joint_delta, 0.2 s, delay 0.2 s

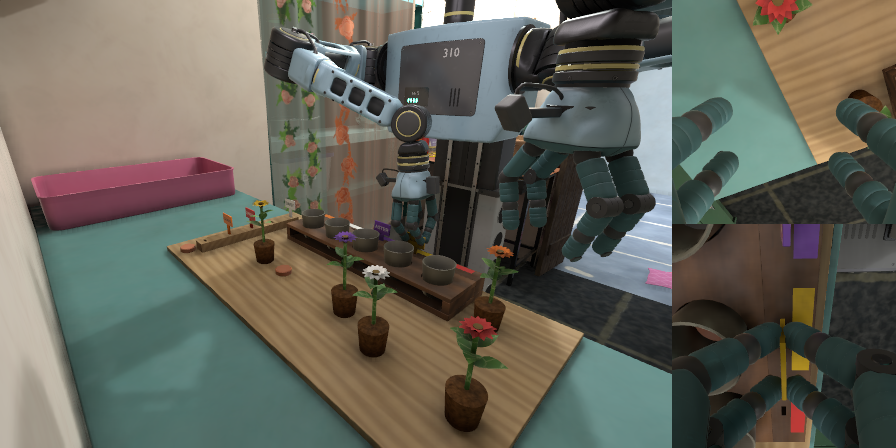R joints 96 1 -114 114 -98 59 115, 266 83 92, 0 14 -99, -100 1 0, 0, tips 19 -8 130, 19 6 131, -19 7 131, -19 -7 131. L joints 119 74 -116 107 -82 89 -84, 442 359 238, 1 0 -100, -44 -90 0, 58, tips 19 37 131, 19 -37 131, -19 -37 131, -19 36 131. Torso joints 712. Base. Camera 823 445 368, -64 -68 -36, -73 68 0

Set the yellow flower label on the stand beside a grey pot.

R501499501506498501507507t500494500i500506500m500506500r500494500 L501500500501500501500501t500500500i500500500m500500500r500500500 B500500500
